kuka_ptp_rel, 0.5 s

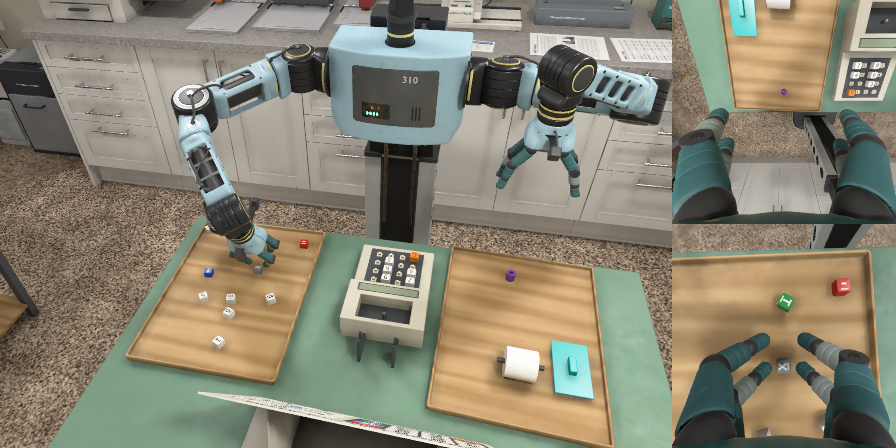R joints 83 51 -100 90 102 -94 -51, 415 -261 47, -42 1 -91, 1 100 0, 28, tips 19 -22 131, 19 22 131, -19 22 131, -19 -22 131. L joints 100 77 -68 120 -70 116 -42, 357 313 300, 0 0 -100, 0 -100 0, 112, tips 19 66 131, 19 -66 131, -19 -66 131, -19 66 131. Torso joints 726. Base. Camera 1225 159 909, -73 -20 -66, -24 97 -4

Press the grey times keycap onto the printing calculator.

R: PTP_REL {A1 -1.40, A2 -0.83, A3 -0.48, A4 -0.82, A5 -1.53, A6 1.17, A7 -1.15}
R: GRIP(27.8)
